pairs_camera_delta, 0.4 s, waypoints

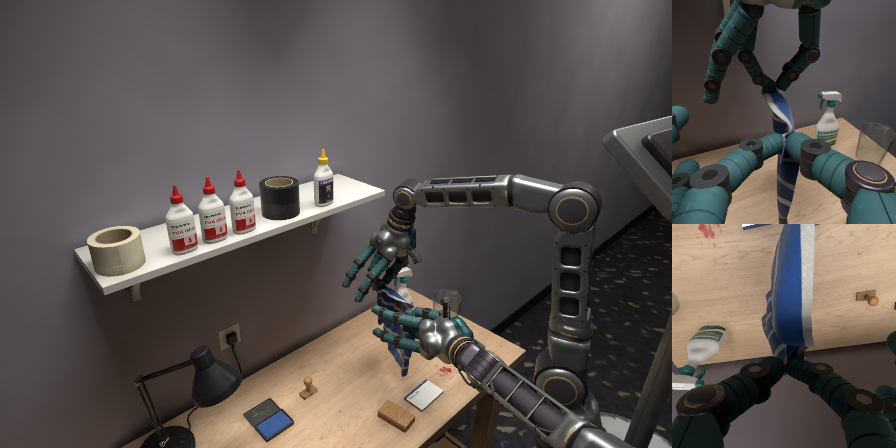R 166 189 1546, -15 80 58, -83 21 -51, 0, tips 0 -14 233, 37 131 229, 0 14 235, -37 131 229. L 246 280 1390, -32 -20 93, 94 -14 30, 0, tips 0 17 233, 37 -124 232, 0 -10 236, -37 -124 232. Camera 2103, -1 -91 -42

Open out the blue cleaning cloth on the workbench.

R: position x=-78 y=+24 z=+8 rotation rx=+5.0 ry=-7.1 rz=+8.5 thumb thumb_x=+0 thumb_y=+10 thumb_z=-4 index index_x=+0 index_y=-6 index_z=+3 middle middle_x=+0 middle_y=-13 middle_z=-5 ring ring_x=+0 ring_y=-6 ring_z=+3 | L: position x=-47 y=+13 z=-2 rotation rx=-10.7 ry=-6.5 rz=-5.6 thumb thumb_x=+0 thumb_y=-10 thumb_z=-4 index index_x=+0 index_y=+0 index_z=+0 middle middle_x=+0 middle_y=+16 middle_z=-7 ring ring_x=+0 ring_y=+0 ring_z=+0
